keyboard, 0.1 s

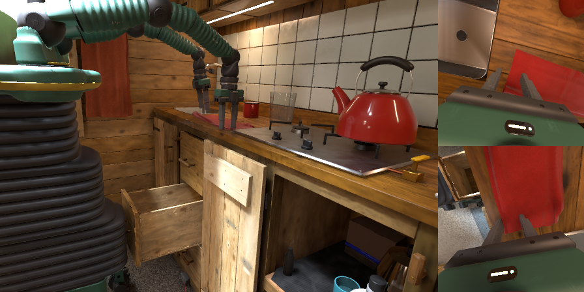R 41 183 1046, 0 100 0, 86 0 51, 44. L -72 147 1395, 14 99 8, 51 0 -86, 50. Base. Camera 1117, 1 25 97, 100 -4 0

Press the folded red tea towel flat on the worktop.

R> d2 w1 z10
